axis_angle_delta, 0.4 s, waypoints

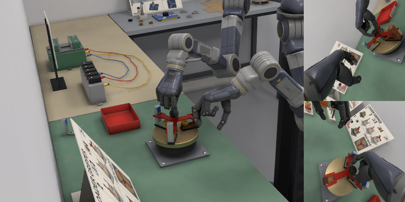R 515 171 1007, 0 0 -100, 70 71 0, 6, tips 2 32 124, 29 61 125, 6 44 71, -9 40 64, -21 40 57. L 469 360 1043, 33 13 -94, -83 51 -22, 46, tips 15 -16 124, 24 -77 125, 6 -77 125, -10 -40 66, -22 -39 60. Base. Camera 921 1373 1673, -24 -87 -44, -95 30 -8

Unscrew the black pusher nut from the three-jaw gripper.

right position: 0.1 0.0 -0.1; rotation: 0.71 -0.43 0.56 0.1; gripper: 0.9; thumb: -0.4 -0.2 0.0; index: 0.4 0.5 0.0; middle: 0.0 0.0 0.0; ring: 0.0 0.0 0.0; little: 0.0 0.0 0.0
left position: 0.1 0.0 0.0; gripper: 4.6; thumb: 0.0 0.0 0.0; index: 0.0 0.0 0.0; middle: 0.0 0.0 0.0; ring: 0.0 0.0 0.0; little: 0.0 0.0 0.0
base: 0.0 0.0 0.0
